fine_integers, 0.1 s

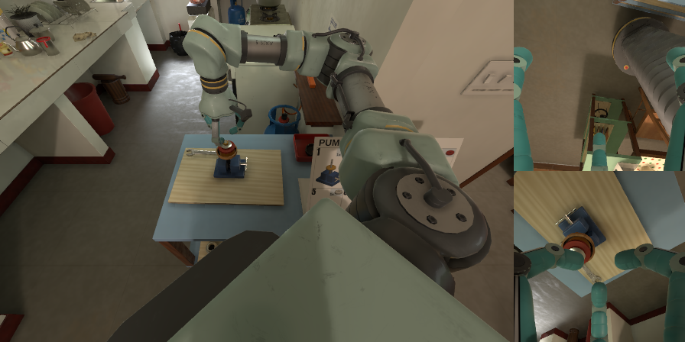R 469 -263 260, 0 0 -100, 32 95 0, 36, tips 0 -26 132, 23 13 133, -22 13 132. L 420 231 428, 0 0 -100, 0 -100 0, 142, tips 0 82 147, 71 -41 147, -71 -41 147. Base. Head -41 53. Camera 82 -49 661, 45 -40 -80, -66 -75 0
46896,-26324,25991,-5046,-31003,-52,3595,0,-2605,13225,2277,1271,13269,-2240,1278,13228,42034,23067,42836,-31413,-37,37,14210,0,8200,14657,7110,-4104,14653,-7109,-4104,14653,0,0,0,-7202,9184

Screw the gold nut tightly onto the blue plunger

done
